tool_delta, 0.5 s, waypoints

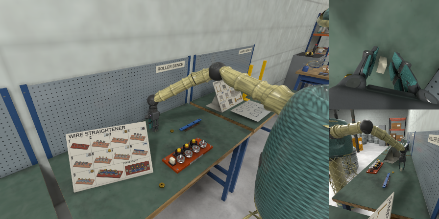R -74 768 1163, 0 100 0, -60 0 80, 40. Base. Camera 808, 1 46 89, 100 -2 0

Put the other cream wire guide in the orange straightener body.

R501500500500500500472 B500500500
